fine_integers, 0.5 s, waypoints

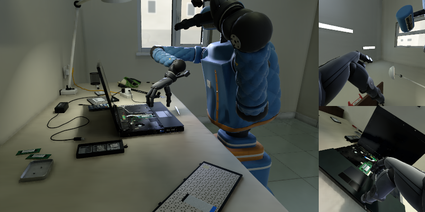R 486 93 62, 8 17 -98, 96 26 13, 77, tips 17 0 124, 28 92 125, 6 94 125, -13 41 67. L 480 488 438, 64 -77 -3, 44 40 -80, 70, tips 16 12 122, 29 -104 124, 6 -44 75, -13 -41 66. Camera 651 1072 350, -16 -94 -29, -99 16 0
48568,9318,6193,-18642,-24651,-2900,7650,1707,16,12362,2772,9230,12481,560,9402,12466,-1313,4058,6678,47962,48826,43753,-511,17863,-13676,6982,1641,1244,12199,2886,-10411,12415,560,-4365,7472,-1314,-4051,6632

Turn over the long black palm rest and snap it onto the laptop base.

48483,8723,6113,-16769,-26523,-96,4880,1707,1372,12360,2644,7827,12483,560,7900,12462,-1315,4058,6712,47925,48829,43776,-509,17864,-13677,6942,1663,1200,12206,2892,-10565,12396,560,-4366,7484,-1336,-4059,6556
